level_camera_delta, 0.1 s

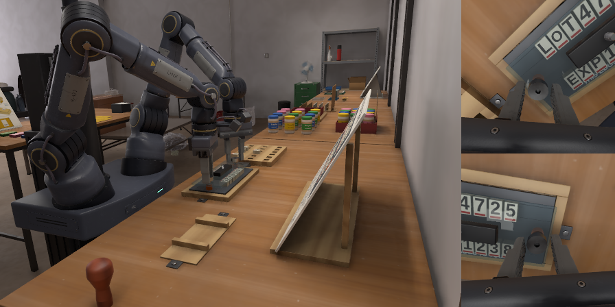R -76 305 900, 0 100 0, -15 0 -99, 33. L 2 305 1083, 0 100 0, -93 0 -36, 33. Base. Camera 361, -1 26 97, 100 4 0

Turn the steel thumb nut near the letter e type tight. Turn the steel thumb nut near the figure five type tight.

R500500500500498500500 L500500500500498500500 B500500500
